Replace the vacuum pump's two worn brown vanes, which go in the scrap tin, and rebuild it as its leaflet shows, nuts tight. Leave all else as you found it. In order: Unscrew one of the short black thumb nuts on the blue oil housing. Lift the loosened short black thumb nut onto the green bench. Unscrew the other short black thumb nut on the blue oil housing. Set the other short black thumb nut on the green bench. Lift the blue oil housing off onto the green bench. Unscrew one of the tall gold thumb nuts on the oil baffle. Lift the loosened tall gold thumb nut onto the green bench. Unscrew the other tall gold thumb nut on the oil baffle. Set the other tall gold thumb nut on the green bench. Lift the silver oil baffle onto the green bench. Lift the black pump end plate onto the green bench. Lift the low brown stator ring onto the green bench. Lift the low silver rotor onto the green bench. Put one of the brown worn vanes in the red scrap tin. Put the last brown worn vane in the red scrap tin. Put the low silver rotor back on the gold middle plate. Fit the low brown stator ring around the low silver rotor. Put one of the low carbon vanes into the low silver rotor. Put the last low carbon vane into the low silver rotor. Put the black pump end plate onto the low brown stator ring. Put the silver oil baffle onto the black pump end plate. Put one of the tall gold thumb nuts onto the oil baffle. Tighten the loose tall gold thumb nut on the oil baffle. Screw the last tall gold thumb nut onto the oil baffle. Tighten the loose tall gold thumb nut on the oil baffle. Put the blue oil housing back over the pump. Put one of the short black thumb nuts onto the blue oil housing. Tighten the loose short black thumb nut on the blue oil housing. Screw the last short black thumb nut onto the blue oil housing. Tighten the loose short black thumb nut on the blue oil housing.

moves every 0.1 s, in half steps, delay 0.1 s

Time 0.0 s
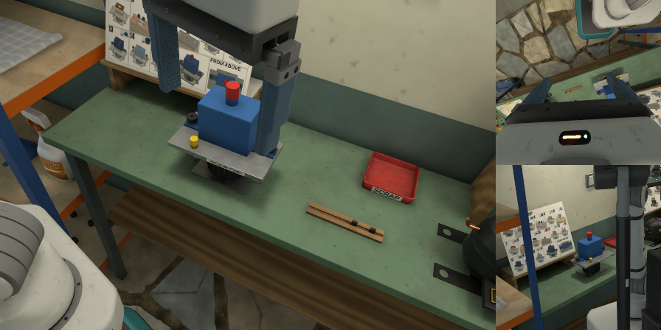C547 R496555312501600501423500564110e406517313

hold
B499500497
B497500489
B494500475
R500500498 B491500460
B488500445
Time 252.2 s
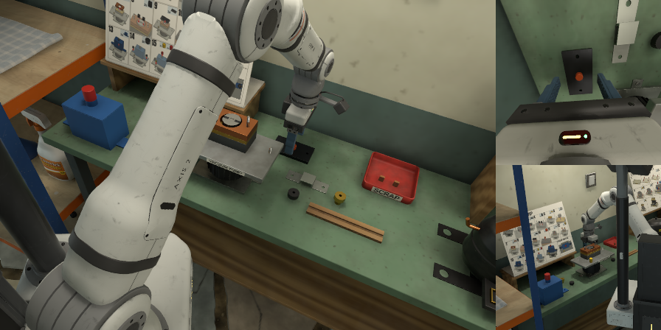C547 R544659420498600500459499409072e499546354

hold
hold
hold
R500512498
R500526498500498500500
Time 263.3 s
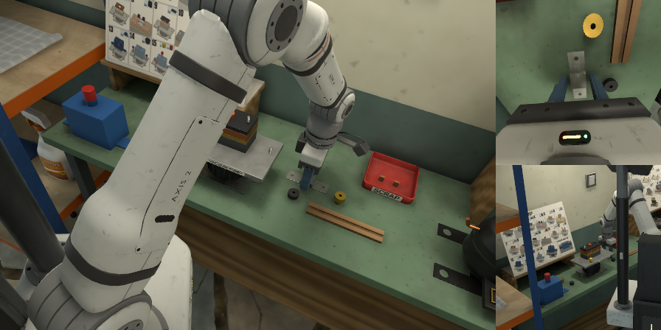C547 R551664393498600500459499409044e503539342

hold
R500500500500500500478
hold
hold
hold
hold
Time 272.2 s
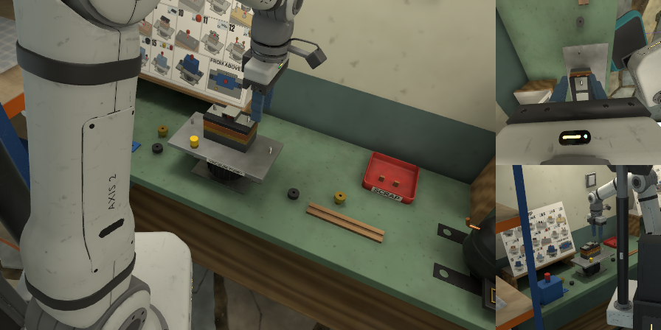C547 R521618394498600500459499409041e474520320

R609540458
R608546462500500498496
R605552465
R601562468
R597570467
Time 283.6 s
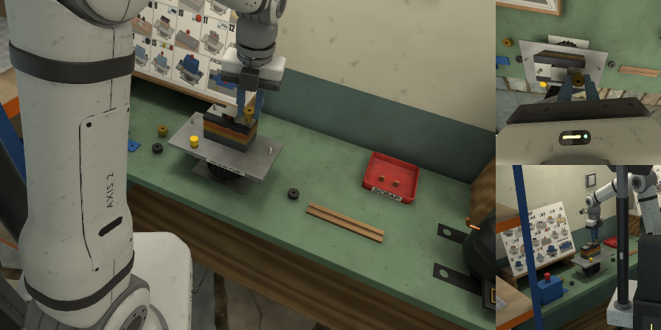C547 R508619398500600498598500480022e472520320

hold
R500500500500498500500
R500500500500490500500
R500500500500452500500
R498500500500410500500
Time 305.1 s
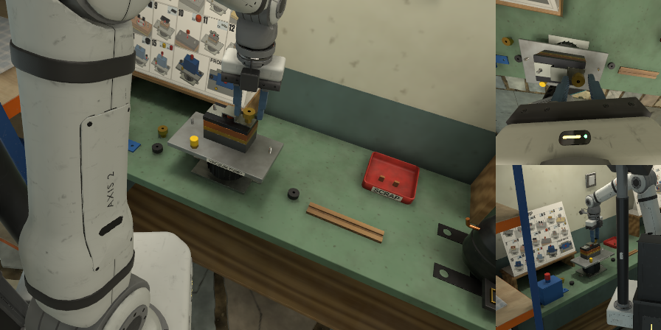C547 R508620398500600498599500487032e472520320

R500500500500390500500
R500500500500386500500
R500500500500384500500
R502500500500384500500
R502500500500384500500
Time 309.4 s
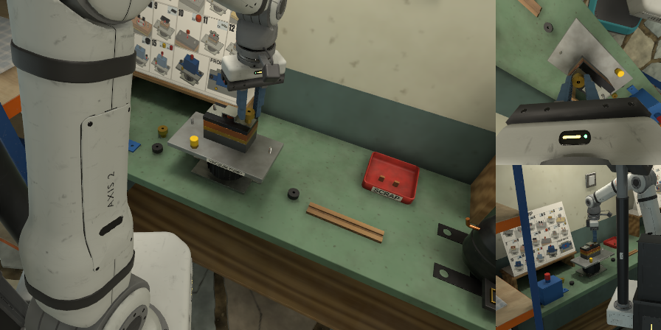C547 R511620395499600501404499472022e472520320

R500500500500608500500
R502500500500608500500
R500500498500606500500
R500500498500606500500
R500500498500608500500
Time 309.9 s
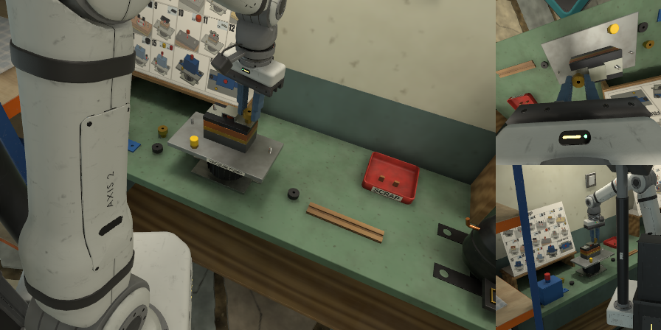C547 R509620393501600502424499565022e472520320

R500500498500606500500
R500500498500592500500
R500500500500576500500
R500500500500570500500
R500500500500570500500
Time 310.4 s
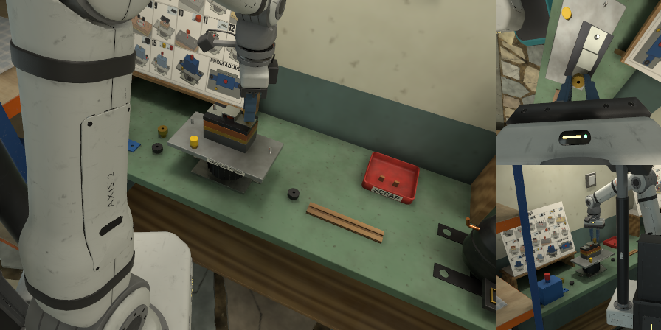C547 R507620395502600501500499600022e472520320

R500500500500570500500
R500500500500564500500
R500500500500542500500
hold
hold
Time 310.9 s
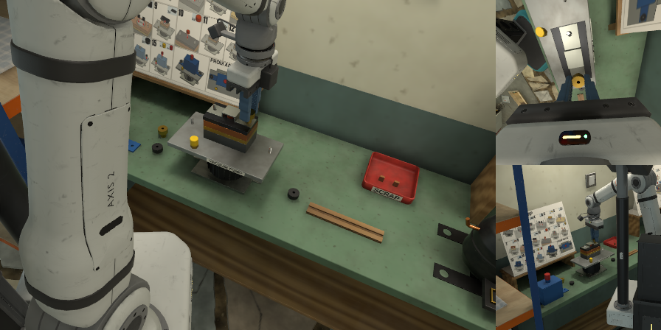C547 R507620396502600500551499586022e472520320

hold
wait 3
R500500500500502500514
R500500500500502500512
hold
hold
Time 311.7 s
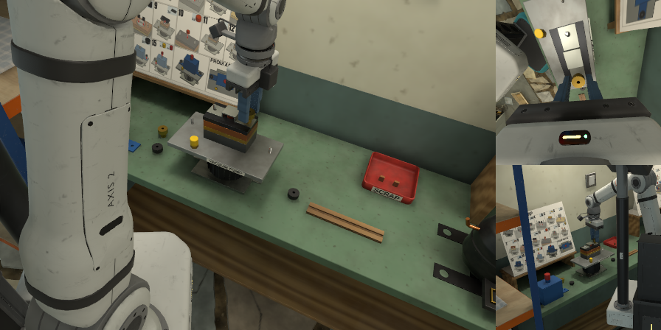C547 R507620396502600500553500585034e472520320

hold
hold
R500484498
R498468500500498500500
R489462507500490500500
R477468514500478500504
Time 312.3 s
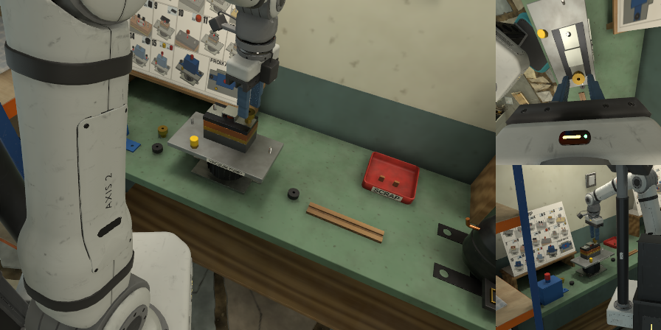C547 R506616396502600500552499586034e472520319

R456478528500458500500
R436490539500440500500
R417508546500424500500
R406522551500412500500
R402534552500408500500
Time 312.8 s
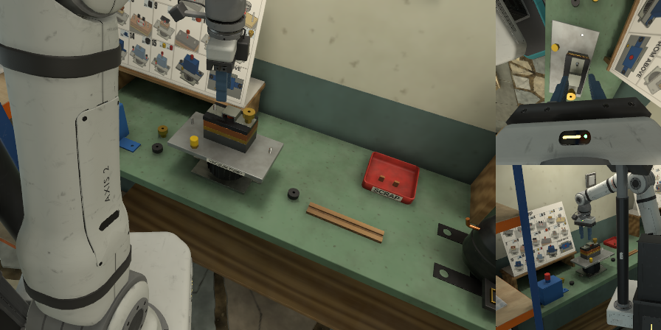C547 R491614404502600500503500600038e469520321

R404544551500408502500
R408554550499410502500
R410562552500414502500
R414574551500422500500
R421582545500432500500
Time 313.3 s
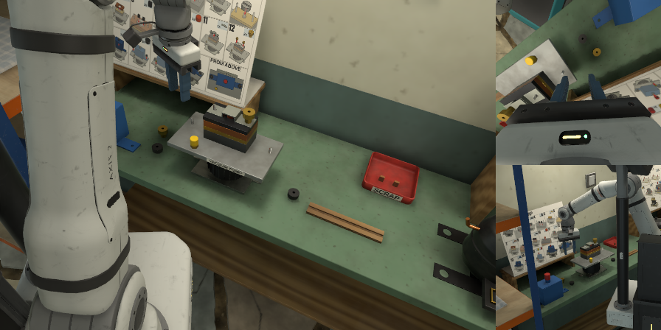C547 R468627417501600501429500570038e463525334

R441590534500448502500
R462592522502464501500
R482584511502480501500
R495568503
R500546502
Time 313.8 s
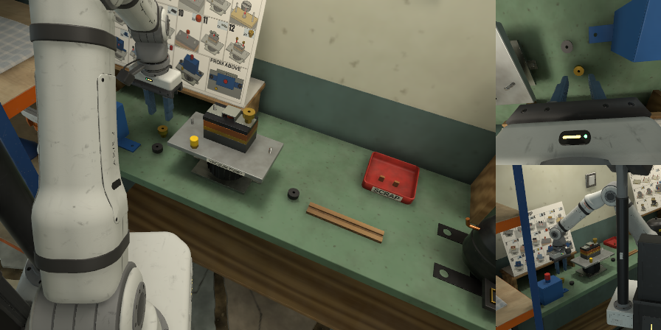C547 R457650423500600501408500540038e458533350

R500524502
R500512500500500500500
hold
hold
R500500498
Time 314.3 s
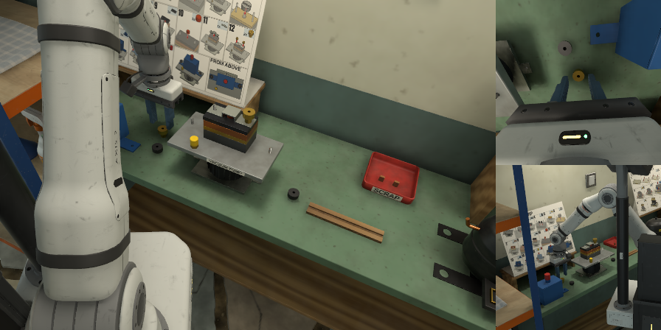C547 R457655423500600501408500540038e458536354

hold
R500500500
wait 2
R500514500
R500528500
R502530500
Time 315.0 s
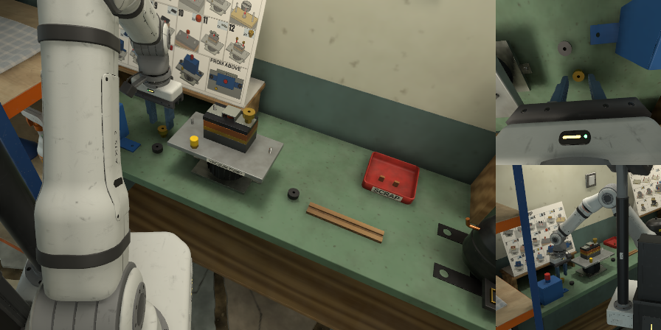C547 R457656423500600502409500540038e458536354

R502520500
R502510500
hold
R500500500
R500498500500500500480
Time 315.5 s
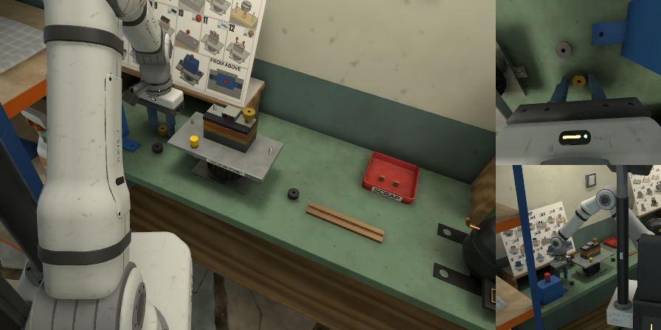C547 R458661423500600501409500540038e458538357

hold
R500500500
hold
hold
hold
R500500500500500500495
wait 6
R500502500
hold
hold
R502486500500496500500
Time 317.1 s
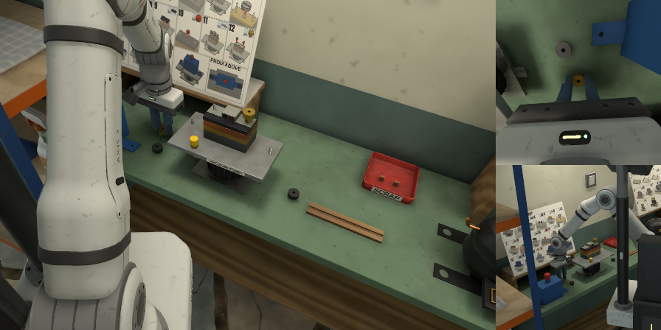C547 R457661423500600502409500540022e458538357

R508464498500488500500
R516438490500466500500
R526422481500442500500
R537414474500422500500
R543412468500408500500
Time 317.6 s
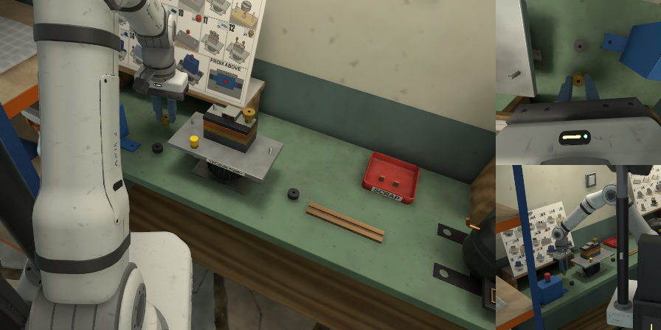C547 R462647421500600502400500510022e460533349

R547414465500402500500
R549416465498400499500
R550420469498398499500
R551426473500398498500
R553432472500398500500
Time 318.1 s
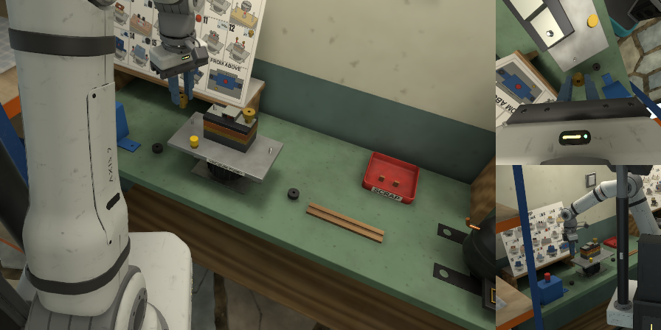C547 R476625414498600501431499428022e464524333

R553440472500400500500
R552446470500402500500
R548450471500406498500
R541464473500420498500
R530482480500438500500
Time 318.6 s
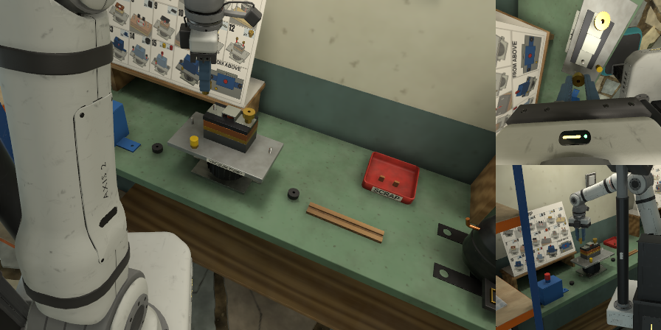C547 R489610409499600500512500401022e466520322

R522504488500458500500
R515522492500474500500
R505528497
R500526500
R498516500
